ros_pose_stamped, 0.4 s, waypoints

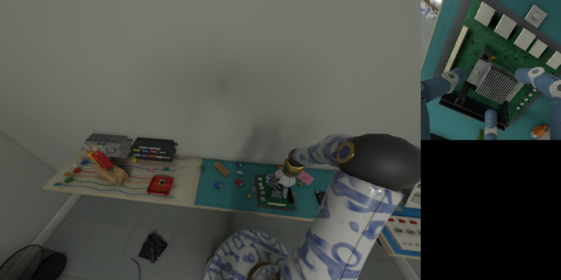R 469 12 59, -2 0 -100, 95 32 -2, 71, tips 0 -44 147, 38 22 147, -38 22 147. Base. Head 25 45. Camera 14 185 754, 64 30 -71, 42 -91 0
pose: {position: {x: 0.4691, y: 0.0118, z: 0.0595}, orientation: {x: -0.582, y: -0.813, z: 0.006, w: 0.005}}
gripper: {position: 0.0713}
thumb: {thumb_x: 0.0000, thumb_y: -0.0438, thumb_z: 0.1466}
index: {index_x: 0.0377, index_y: 0.0216, index_z: 0.1467}
middle: {middle_x: -0.0380, middle_y: 0.0218, middle_z: 0.1467}
base: {forward: 0.0000, left: 0.0000, turn_left: 0.000}
head: {pan: 0.438, tilt: 0.787}

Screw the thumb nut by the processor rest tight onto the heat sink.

pose: {position: {x: 0.4781, y: 0.0009, z: 0.0897}, orientation: {x: -0.582, y: -0.813, z: 0.006, w: 0.005}}
gripper: {position: 0.0471}
thumb: {thumb_x: 0.0000, thumb_y: -0.0302, thumb_z: 0.1467}
index: {index_x: 0.0255, index_y: 0.0151, index_z: 0.1467}
middle: {middle_x: -0.0268, middle_y: 0.0154, middle_z: 0.1467}
base: {forward: 0.0000, left: -0.0001, turn_left: 0.000}
